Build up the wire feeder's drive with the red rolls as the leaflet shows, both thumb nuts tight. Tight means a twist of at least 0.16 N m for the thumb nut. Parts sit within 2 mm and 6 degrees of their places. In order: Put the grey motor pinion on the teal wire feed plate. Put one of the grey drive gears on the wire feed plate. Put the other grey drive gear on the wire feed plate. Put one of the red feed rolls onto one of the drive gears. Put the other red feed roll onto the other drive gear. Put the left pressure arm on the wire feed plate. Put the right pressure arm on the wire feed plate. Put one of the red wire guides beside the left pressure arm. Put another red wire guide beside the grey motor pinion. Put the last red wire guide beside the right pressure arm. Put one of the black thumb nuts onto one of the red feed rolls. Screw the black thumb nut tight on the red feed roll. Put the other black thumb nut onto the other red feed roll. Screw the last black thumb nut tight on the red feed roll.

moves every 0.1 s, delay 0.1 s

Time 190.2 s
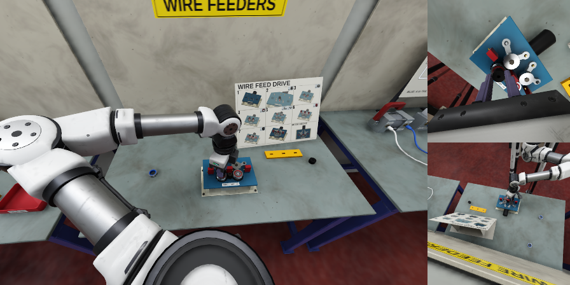C547 R507623332500600500560500580026e426553295 E496547

R500501500500563499500
R500501500500563499500
R501501500500563500500
R501501500500562499500
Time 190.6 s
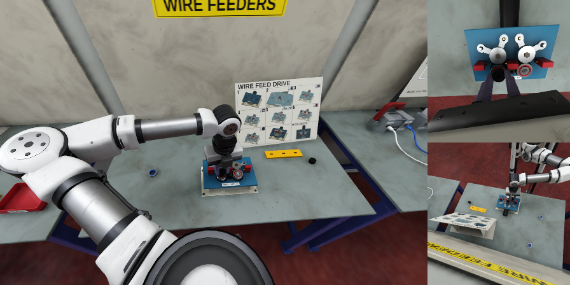C547 R507623332500600500600500504026e425559296 E496547

R501501500500563499500
R501501500500563499500
R501501500500563499500
R501501500500563499500
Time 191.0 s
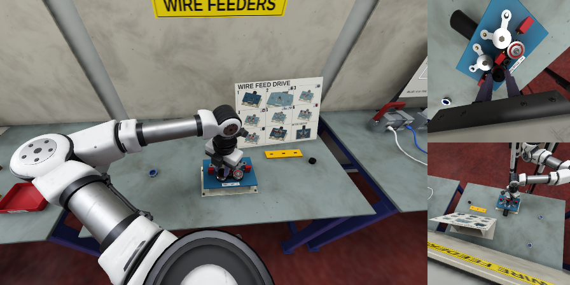C547 R507623332500600500567500426026e424565297 E496547

R501501500500563499500e499517502
R501501500500563500500
R501501500500563500500
R501501500499563500500
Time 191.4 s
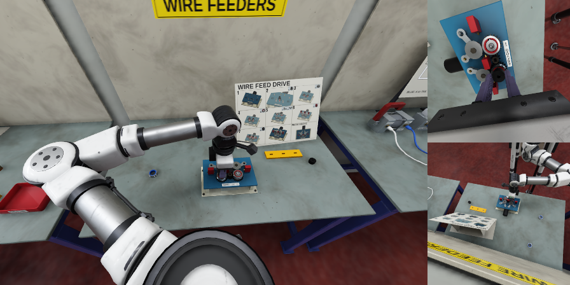C547 R507624332500600501485501401026e424570298 E496547

R501501500499563500500
R501501500499563499500e501514502
R501500500499563500500
R501500500500563500500
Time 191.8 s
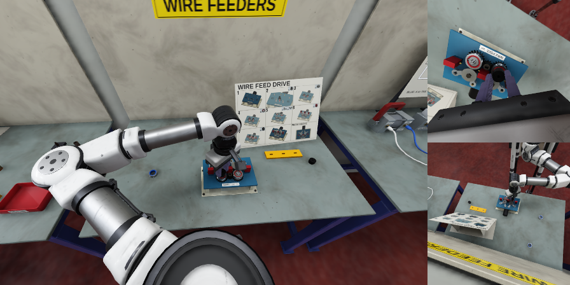C547 R507623332500600500414500449026e424574299 E496547

R501500500500563500500
R501500500500563500500
R501500500500562500500
R501500500500562500500
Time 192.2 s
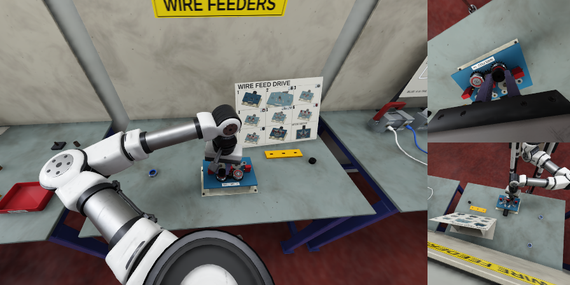C547 R507623332500600500406500534026e425577299 E496547

R501500500500559499500
R501500500500539499500
hold
hold
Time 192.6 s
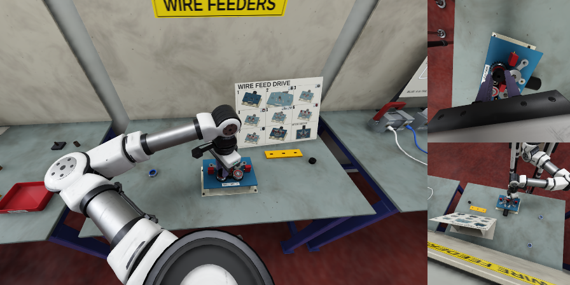C547 R507623332500600500447500585026e425579299 E496547

R501500500500500500500
R501500500500500500510
R501500500500500500507
hold
hold
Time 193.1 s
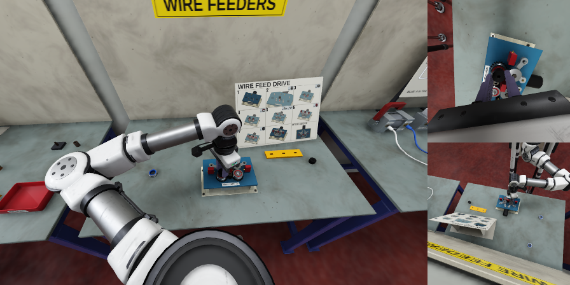C547 R507623332500600500448500585036e425579299 E496547

R500500500500496500500
R499499500500475500500e499500499
R499499500500452500500
R500499500500439500500
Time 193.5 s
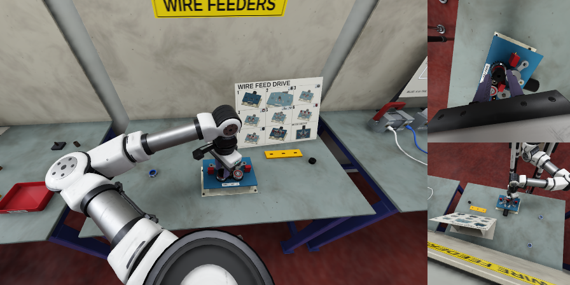C547 R507623332500600500423500564033e425579299 E496547

R500500500500437500500
R500500500500437500500
R500500500500437500500
R500500500500437500500e498494498
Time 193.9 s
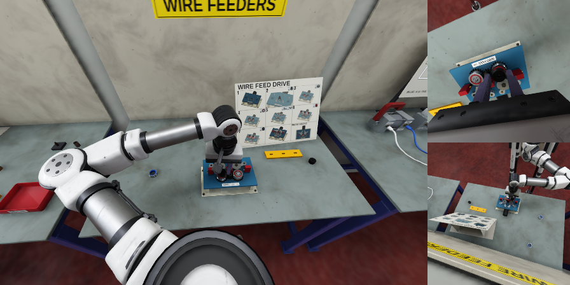C547 R507623332500600500402500480033e425575299 E496547

R500500500500437500500
R500500500500437500500
R500499500500437500500
R500500500500437500500
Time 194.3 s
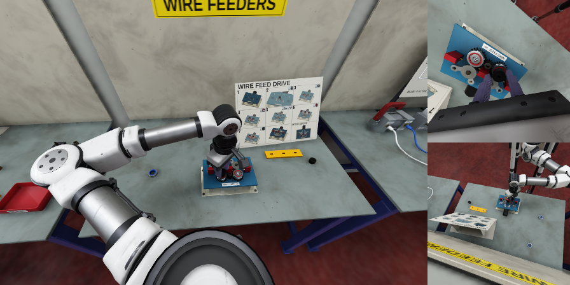C547 R507623332500600500454500411033e424570298 E496547

R500500500500437500500e501491499
R500500500500437500500
R500500500500437500500
R500500500500437500500
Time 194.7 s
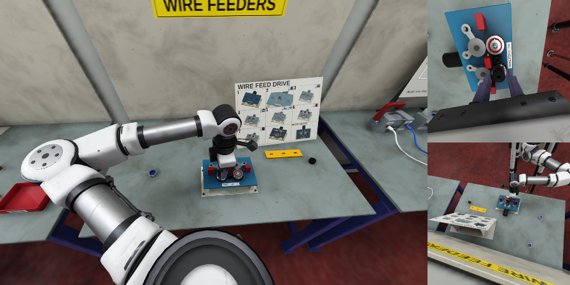C547 R507623332500600500541500409033e424566297 E496547

R500500500500437500500
R500500500500436500500e502488498
R500500500500436501500
R500500500500437501500
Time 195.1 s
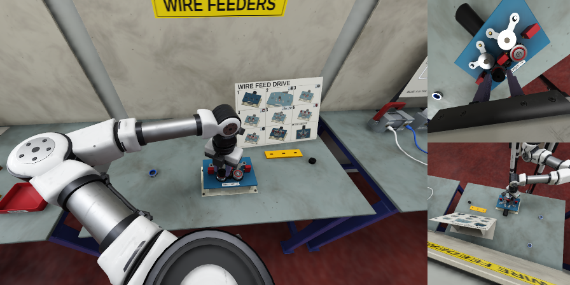C547 R507623332500600500597500476033e425560296 E496547

R500500500500437500500
R500500500500437500500e502486497
R499500500500437500500
R499500500500437501500
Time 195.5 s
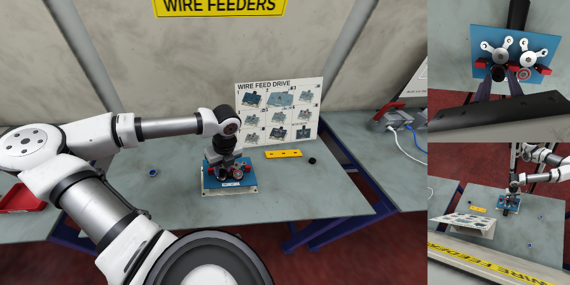C547 R507623332500600500580500560033e426554295 E496547

R500500499500437501500
R500500500500437500500e505483497
R500501500500441500500
R500501500500462500500
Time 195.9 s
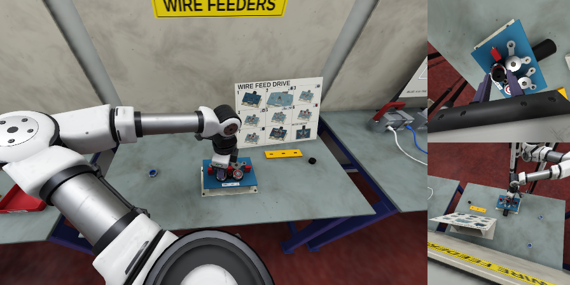C547 R507623332500600500505500600033e428546294 E496547

R500500500500485500500
R500500500500497500500
hold
R500500500
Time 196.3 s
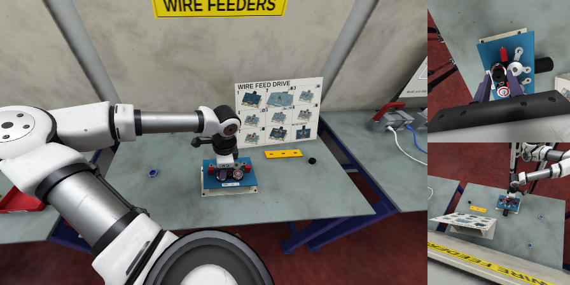C547 R507623332500600500491500600033e428545293 E496547

R500500500500501500484
hold
R500500500500500500500
hold
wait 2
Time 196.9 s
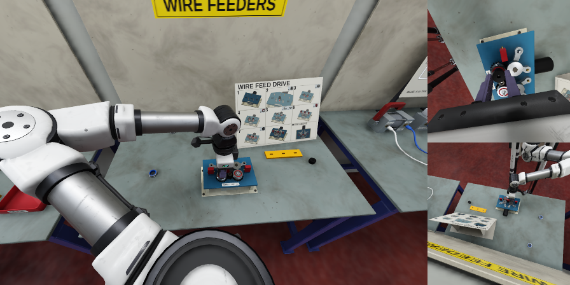C547 R507623332500600500491500600026e428545294 E496547

R500500500500504500500
R500500500500525500500
R500500500500548500500e495517503
R500500500500560500500
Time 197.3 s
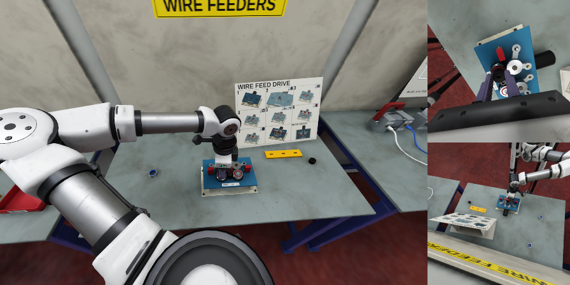C547 R507623332500600500525500597026e427548294 E496547

R500500500500563499500
R501500500500563499500
R501500500500563499500
R501500500500563499500
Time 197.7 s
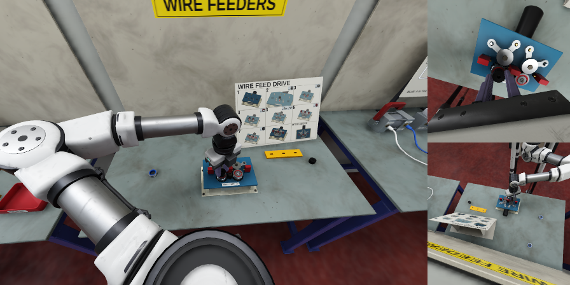C547 R507623332500600500591500542026e426555295 E496547

R501500500500564499500
R501500500500564499500e497519503
R500499500500563499500
R500499500500563499500
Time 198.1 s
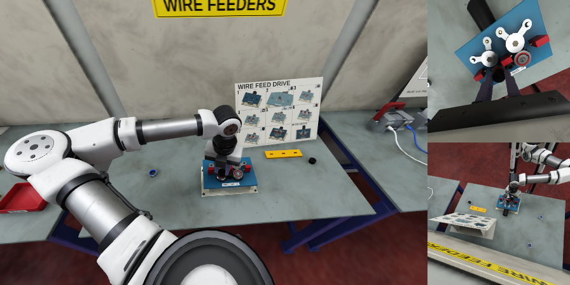C547 R507624332500600500589500455026e425562297 E496547

R500499500500563499500
R500499500500563499500
R500499500499563500500
R500499500499563500500e500515503
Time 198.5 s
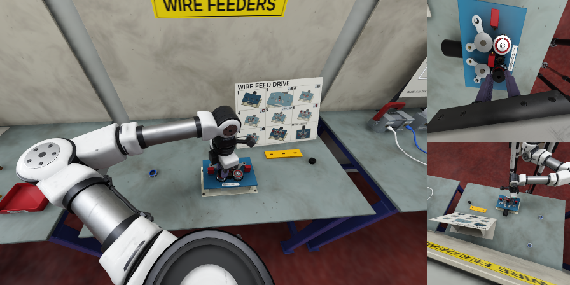C547 R507624332500600501521501402026e424567297 E496547

R500499500500563500500
R500499500500564499500
R500499500500564500500
R501499500500563500500
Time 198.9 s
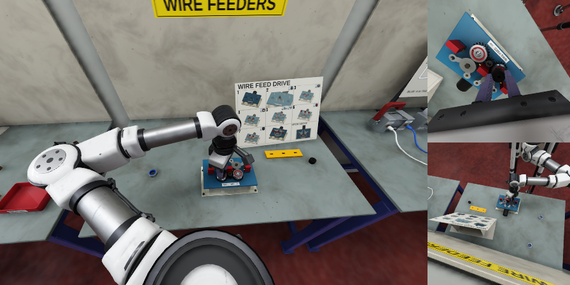C547 R507623332500600501437501423026e424572298 E496547

R501499500500563500500
R501499500500563500500
R501499500500564500500
R501499500500564500500
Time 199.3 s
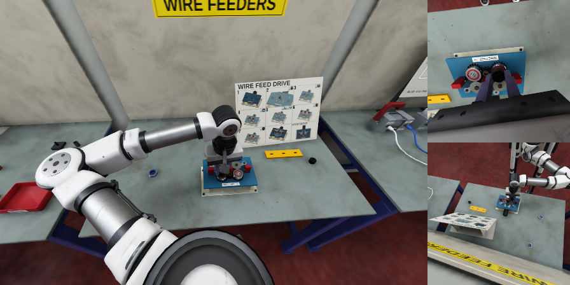C547 R507623332500600500400500501026e424575298 E496547

R501499500500563500500e502510502
R501499500500563500500
R501499500499559500500
R501499500500539500500
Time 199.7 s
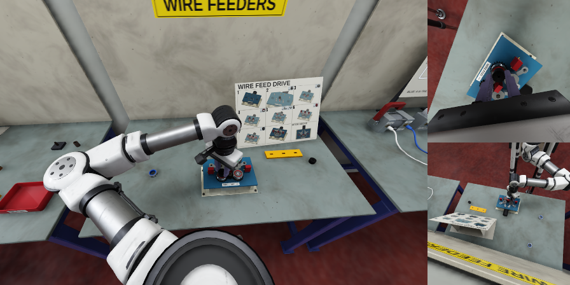C547 R507623332500600500437500577026e425579299 E496547

hold
R501499500500503499500
hold
hold
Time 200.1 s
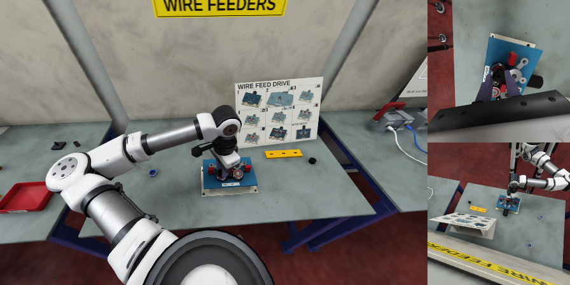C547 R507623332500600500449500586026e425580299 E496547

R501499500500499500510
R501499500500499500507
hold
hold
hold
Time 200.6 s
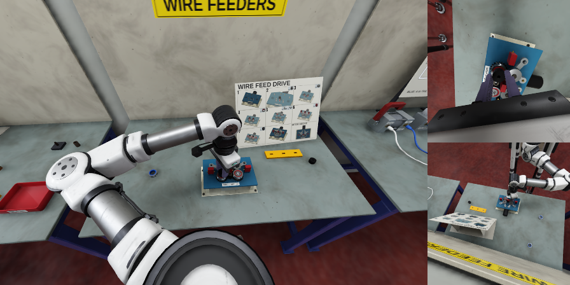C547 R507623332500600500448500586033e425579299 E496547

hold
R500500500500496500500
R500499500500475500500
R500499500500452500500
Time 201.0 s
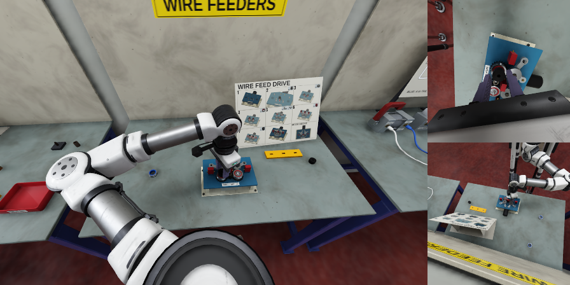C547 R507623332500600500444500583033e425579299 E496547

R500499500500440500500e500495499
R500499500500437500500
R500500500500437500500
R500500500500437500500
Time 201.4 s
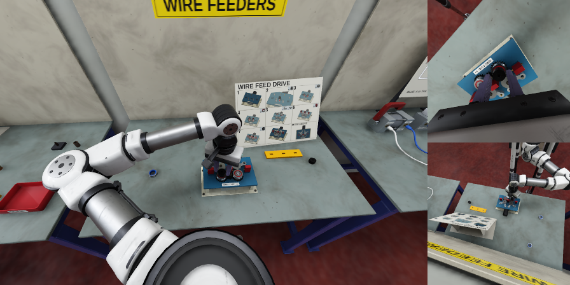C547 R507623332500600500401500513033e425576299 E496547

R500500500500437500500
R500500500500436500500
R499500500500436500500e500491498
R500500500500437500500
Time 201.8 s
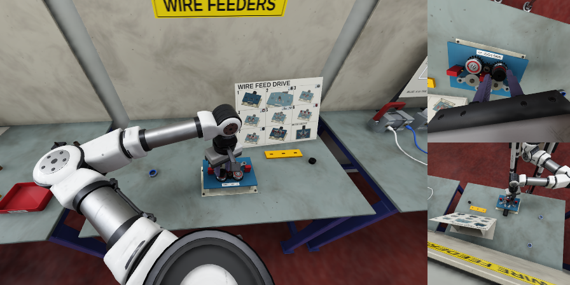C547 R507623332500600500428500431033e424571298 E496547

R500500500500437500500
R500500500500437500500
R500500500500437500500
R500500500500437500500e500491498
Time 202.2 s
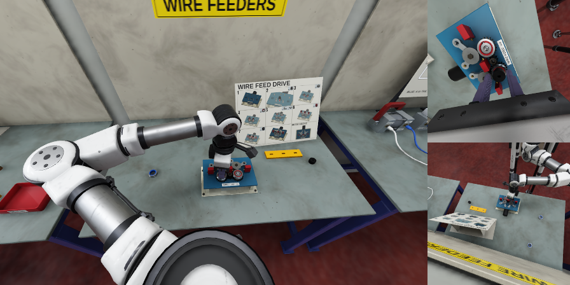C547 R507623332500600500509500400033e424566297 E496547

R500500500500437500500
R500500500500437500500
R500500500500437501500
R500500500500437501500
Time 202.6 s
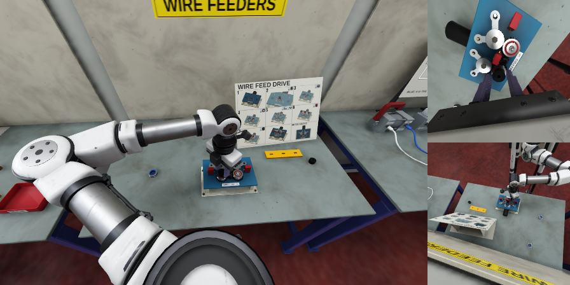C547 R507623332500600500583500445033e425561296 E496547

R500500500500437500500
R499500499500436500500e501487496
R500499500500436500500
R500500500500437500500
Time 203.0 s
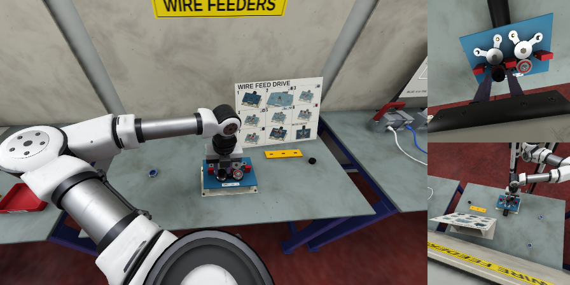C547 R507623332500600500595500531033e426555295 E496547

R500500500500437501500
R500500500500437501500e504482497
R500500500500437500500
R499501500500441500500
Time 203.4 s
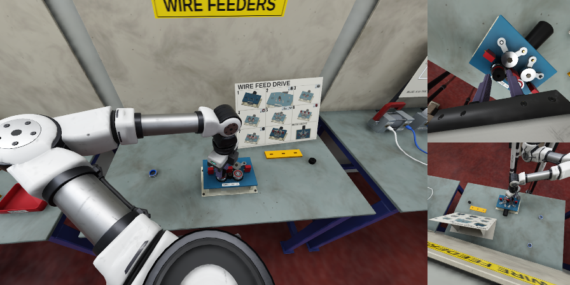C547 R507623332500600500536500593033e427547294 E496547

R500501500500462500500
R500501500500484500500
R500500500
hold
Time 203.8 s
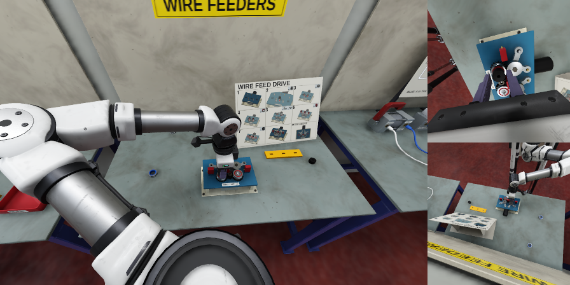C547 R507623332500600500490500600033e429544293 E496547

R500500500500501500484
R500500500
hold
hold
hold
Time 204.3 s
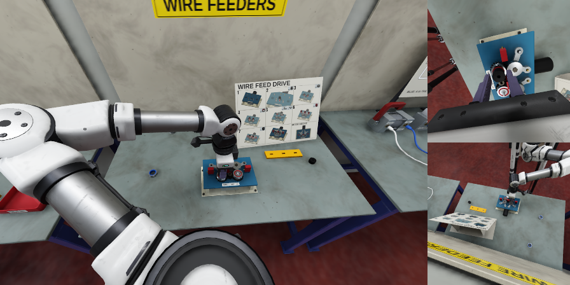C547 R507623332500600500491500600027e429544293 E496547

hold
R500500500500504500500
R500500500500525500500
R500500500500548500500e495517504
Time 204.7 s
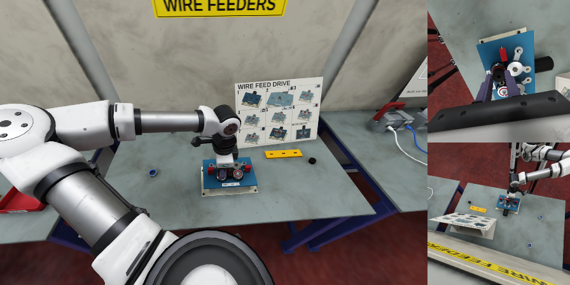C547 R507623332500600500504500600026e428545293 E496547

R501500500500560500500
R501500500500562499500
R501500500500563499500
R501500500500564499500
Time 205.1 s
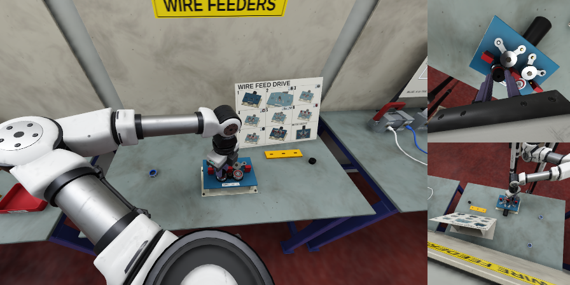C547 R507623332500600500579500562026e426553295 E496547

R501500500500564499500e496520503
R501500500500563499500
R501500500500563499500
R501500500500563499500
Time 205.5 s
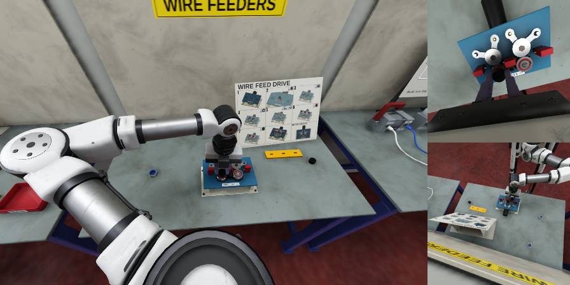C547 R507623332500600500597500477026e425560296 E496547

R501499500500563499500
R501499500500563499500
R501499500500564499500
R500499500500564499500e500517502
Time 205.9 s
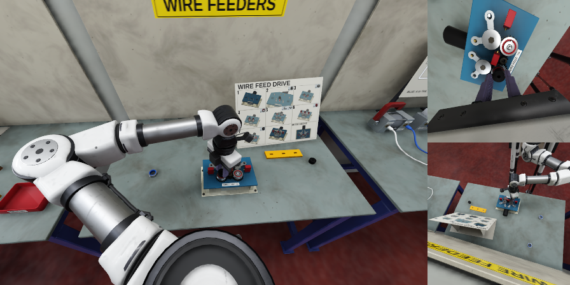C547 R507623332500600500542501409026e425565297 E496547

R500499500500563499500
R500499500499563500500
R500499500499563500500
R501499500500563500500
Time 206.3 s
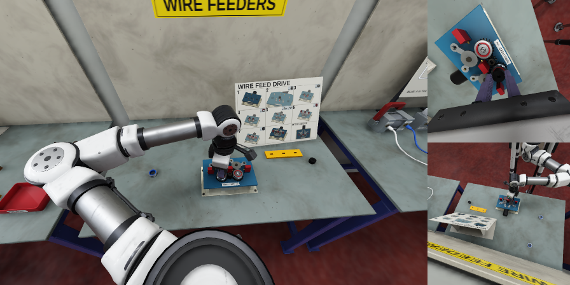C547 R507623332500600500456500410026e424570298 E496547

R501499501500563500500
R501499501500564500500
R501499501500563499500
R501499501500563499500
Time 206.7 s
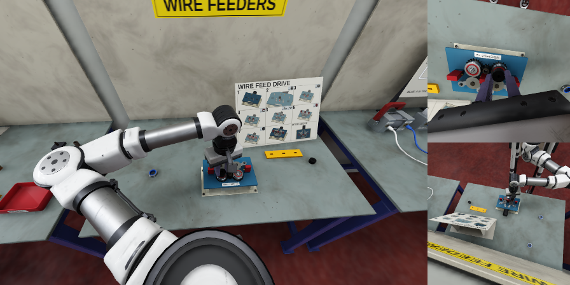C547 R507623332500600500402500478026e424574298 E496547

R501499501500563500500
R501499501500564500500e501512502
R501499501500563499500
R501499501500559499500
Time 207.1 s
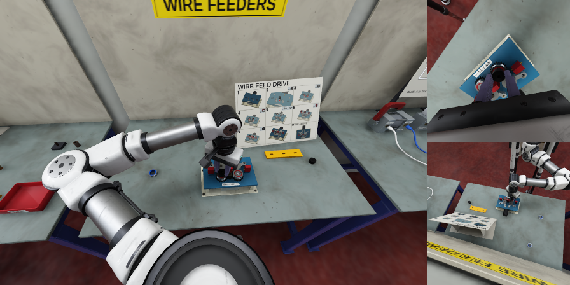C547 R507624331500600499422500563026e425579299 E496547

R501499501501538499500
R501499501501516499500
hold
hold
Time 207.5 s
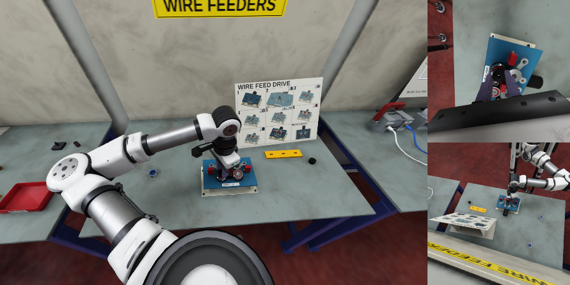C547 R507624332500600500448500586026e425580299 E496547

R500500500500500500500
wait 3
R500500500500500500510
R500500500500500500506
hold
hold
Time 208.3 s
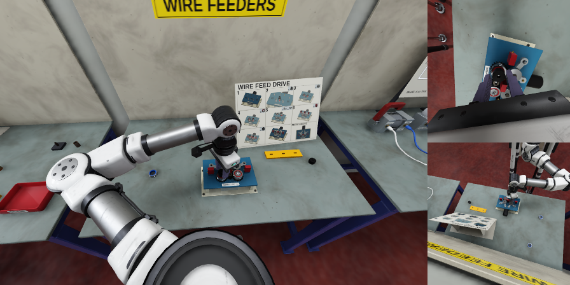C547 R507624332500600500449500586032e425580299 E496547

R500500500500498500500
R501499500500480500500
R501497500500457500500
R500497500500443500500
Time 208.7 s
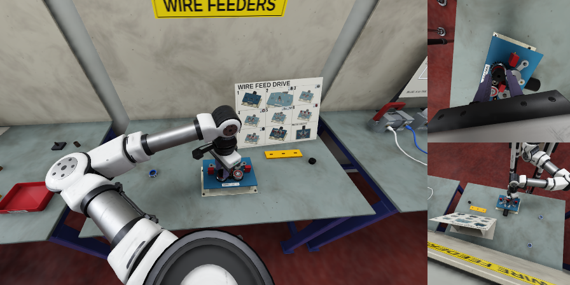C547 R507623332500600500426500568032e425578299 E496547

R500499500500439500500
R500500500500439500500e498493498
R500500500500439500500
R500500500500439500500
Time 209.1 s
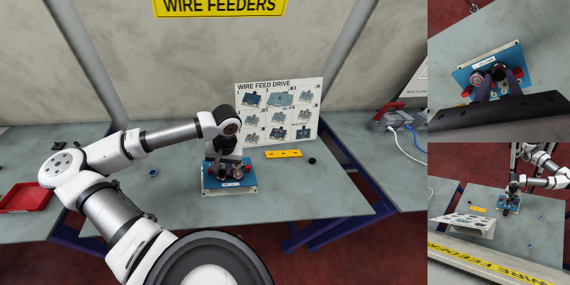C547 R507622332500600500401500488032e425574299 E496547

R500500500500439500500
R500500500500439500500e500493499
R500500500500439500500
R500500500500440500500
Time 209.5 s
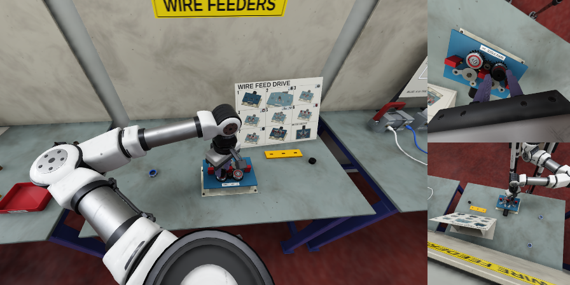C547 R507623332500600500445500417032e424571298 E496547

R500500500500440500500
R500500500500439500500
R500500500500439500500
R500501500500439500500e500491498
